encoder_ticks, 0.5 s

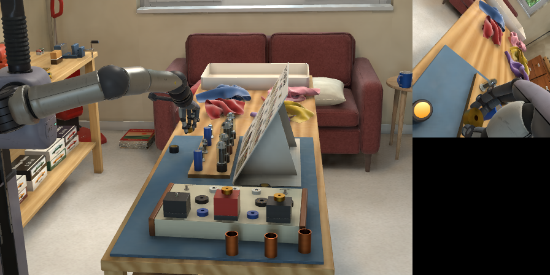R joints 105 -7 70 69 -66 -39 -2, 480 257 89, 0 0 -100, 32 95 0, 19, tips 13 24 104, 20 55 105, 5 56 105, -8 35 47. Torso joints 731. Base. Camera 799 -1706 718, -13 94 -31, 99 12 -3
3247,1971,2840,2834,1296,1607,2028,19,13,24,104,20,55,105,5,56,105,-8,35,47,731,0,0,2048

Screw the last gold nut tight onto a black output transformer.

3308,2215,2919,3004,1347,1501,1903,4,14,42,98,19,46,102,5,46,101,-8,35,47,731,0,0,2048
